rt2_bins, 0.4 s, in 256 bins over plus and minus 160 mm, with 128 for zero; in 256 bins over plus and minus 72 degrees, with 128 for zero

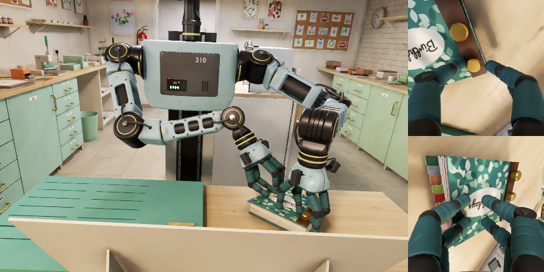R 390 247 59, 39 51 -76, 46 61 64, 14, tips 19 -15 132, 19 15 131, -19 15 131, -19 -15 132. L 508 288 57, 1 0 -100, 89 45 1, 26, tips 16 20 131, 19 -22 134, -19 -56 131, -19 56 131. Base. Camera 1062 39 441, -94 2 -33, 0 100 4

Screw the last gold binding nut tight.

0 128 128 128 128 128 128 192 128 128 128 128 128 128 128 128 128 128 128 128 128 128 128 128 128 128 189 128 126 129 128 129 126 128 128 128 128 128 128 128 128 128
